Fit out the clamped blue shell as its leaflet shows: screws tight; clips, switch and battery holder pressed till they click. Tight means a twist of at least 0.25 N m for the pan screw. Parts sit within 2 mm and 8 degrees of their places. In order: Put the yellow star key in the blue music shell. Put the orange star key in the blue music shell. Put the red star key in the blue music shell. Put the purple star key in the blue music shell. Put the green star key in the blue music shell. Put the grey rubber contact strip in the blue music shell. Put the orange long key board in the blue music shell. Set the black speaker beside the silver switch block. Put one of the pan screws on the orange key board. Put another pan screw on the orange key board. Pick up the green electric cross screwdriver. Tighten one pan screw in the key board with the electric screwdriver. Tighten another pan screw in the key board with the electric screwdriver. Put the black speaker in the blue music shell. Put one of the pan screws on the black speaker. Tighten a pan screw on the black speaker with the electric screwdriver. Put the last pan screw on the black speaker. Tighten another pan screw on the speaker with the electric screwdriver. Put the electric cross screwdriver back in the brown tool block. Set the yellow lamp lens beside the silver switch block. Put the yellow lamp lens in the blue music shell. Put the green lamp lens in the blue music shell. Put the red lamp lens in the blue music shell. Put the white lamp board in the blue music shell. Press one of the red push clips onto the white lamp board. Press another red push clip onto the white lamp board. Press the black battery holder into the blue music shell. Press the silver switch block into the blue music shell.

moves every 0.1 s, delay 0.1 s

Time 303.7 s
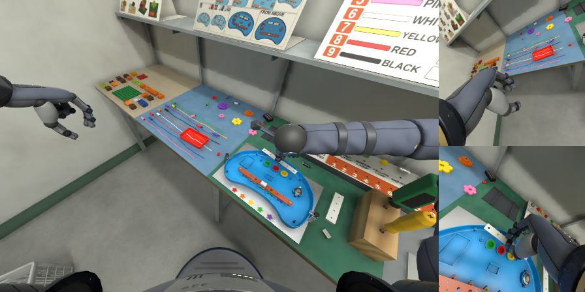C549 R554615331500600501566499575008t515534624i524556625m507557625r490542558l479541552e614550290 L409567321500600500475500403031t515477625i524431626m506430626r490459565l478461559e360551237 E500549

R497510494
R499507498
R500503500
hold
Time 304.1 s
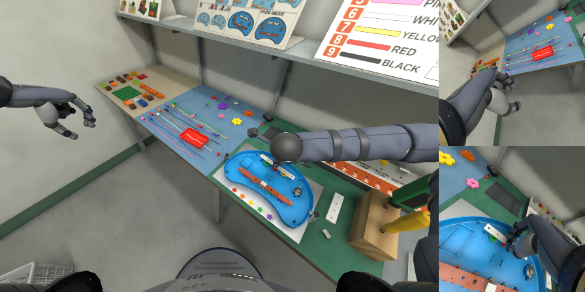C549 R553619328500600500566499575008t515534624i524557625m506557625r490542558l478541552e613552291 L408567321500600500475500403031t515477625i524431626m506430626r490459565l478461559e360551237 E500549

hold
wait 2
R501501501499496501500
R502503501499493502500
R502504501499493502500
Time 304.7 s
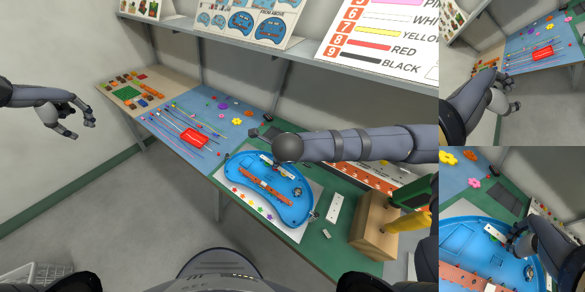C549 R553619328500600499563501577008t515534624i524557625m506557625r490542558l478541552e613552291 L409567321500600500475500403031t515477625i524431626m506430626r490459565l478461559e360551237 E500549

R501503501499494501500
R501501501499496501500
hold
R500500500
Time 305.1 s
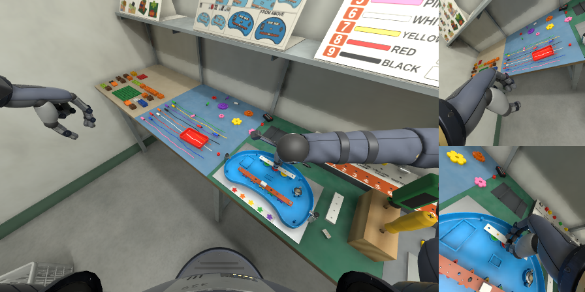C549 R554620329498600498558503582008t515534624i524557625m506557625r490542558l478541552e616552288 L409567321500600500475500403031t515477625i524431626m506430626r490459565l478461559e360551237 E500549

hold
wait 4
R500502500
R500505500
R500506500
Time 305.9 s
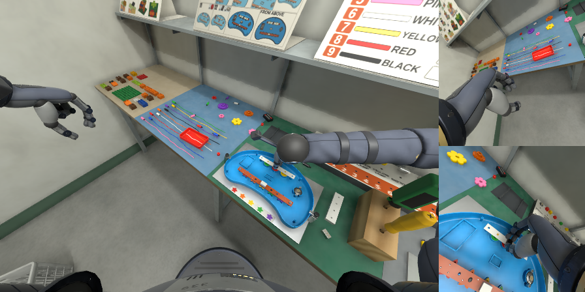C549 R554621329498600498558503582008t515534624i524557625m506557625r490542558l478541552e616553288 L409567321500600500475500403031t515477625i524431626m506430626r490459565l478461559e360551237 E500549

R500505500
R500503500
R500502500
R500502500
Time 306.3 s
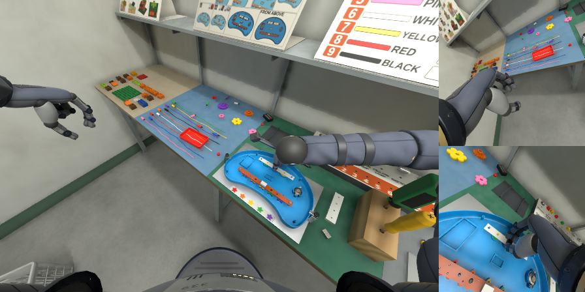C549 R554623329498600498558503582008t515534624i524557625m506557625r490542558l478541552e616554288 L409567321500600500475500403031t515477625i524431626m506430626r490459565l478461559e360551237 E500549

hold
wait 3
Lt500501500i500498500m500501499
Lt500508502i499489502m499509494
Lt499521501i496476501m499522478
